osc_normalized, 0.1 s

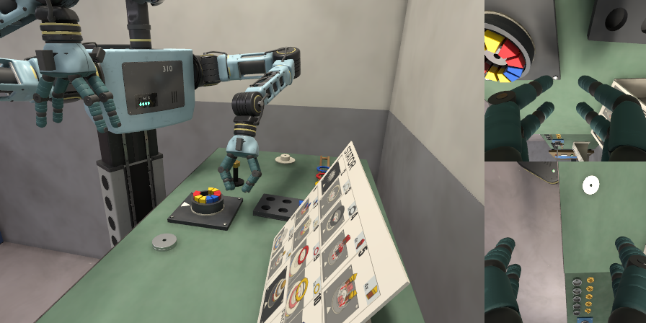R 341 -304 321, 0 0 -100, 88 47 0, 112, tips 19 -66 131, 19 66 131, -19 66 131, -19 -66 131. L 420 35 100, 19 -36 -91, 88 47 0, 28, tips 19 22 131, 19 -22 131, -19 -22 131, -19 22 131. Base. Camera 948 -501 451, -65 68 -35, 72 69 0

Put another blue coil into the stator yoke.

[0.000, 0.002, 0.000, 0.000, 0.000, 0.000, -1.00, 0.000, 0.000, 0.000, 0.000, 0.000, 0.000, 0.000, 0.000, 0.000, 0.000, 0.000, 0.000, 0.127, 0.101, -0.004, -0.005, -0.002, 0.261, 0.50, 0.000, 0.000, 0.000, 0.000, 0.000, 0.000, 0.000, 0.000, 0.000, 0.000, 0.000, 0.000, 0.000, 0.000, 0.000]
